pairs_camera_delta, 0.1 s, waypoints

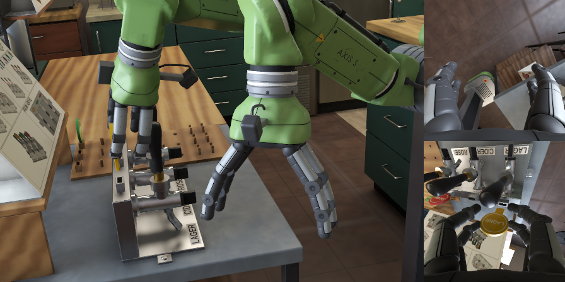R -137 -6 821, -23 75 62, 19 66 -73, 46, tips 19 -31 146, 18 31 147, -18 33 147, -18 -33 147. L 70 91 643, 0 98 21, -92 -9 38, 126, tips 18 74 147, 18 -74 147, -18 -74 147, -18 74 147. Base. Camera 501, -7 -92 -38

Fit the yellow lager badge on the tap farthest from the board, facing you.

R: position x=-1 y=+0 z=+1 rotation rx=+0.3 ry=+0.1 rz=-0.1 grip=+1 thumb thumb_x=+0 thumb_y=+0 thumb_z=+0 index index_x=+0 index_y=+0 index_z=+0 middle middle_x=+0 middle_y=-28 middle_z=-8 ring ring_x=+0 ring_y=+29 ring_z=-8 | L: position x=+0 y=+0 z=+0 rotation rx=+0.0 ry=+0.2 rz=+0.2 | base forward=+0 left=+0 turn_left=+0.0
